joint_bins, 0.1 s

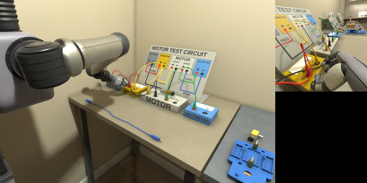R joints 97 -3 57 88 54 97 22, 552 42 71, 79 8 -61, 7 -100 -4, 14, tips 14 20 90, 14 58 91, 6 36 63, -8 34 56. Torso joints 733. Base. Camera -87 -581 404, 71 58 -39, 64 -77 1

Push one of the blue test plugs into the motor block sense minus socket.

132 133 126 142 124 122 124 45 128 128 128 128 128 128 128 128 128 128 128 128 128 128 128 128
